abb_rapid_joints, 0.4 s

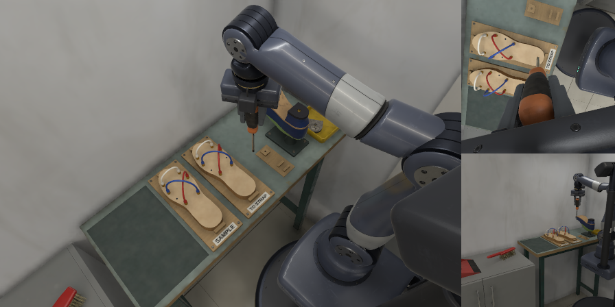R joints -9 1 72 -4 105 67, 369 36 345, 4 -6 -100, -86 -51 -1, 29. Torso joints 427. Base. Camera 56 363 884, 43 -35 -83, -70 -71 -7
MoveAbsJ [-9.2,0.6,72.2,-3.8,105.2,67.3], vmax, fine, tool0;
g_MoveTo 29.2;
Set_torso [427.1];
Set_base [0.0,0.0,0.0];

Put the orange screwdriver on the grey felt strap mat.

MoveAbsJ [-18.7,0.0,74.2,-5.7,101.8,60.1], vmax, fine, tool0;
g_MoveTo 0.0;
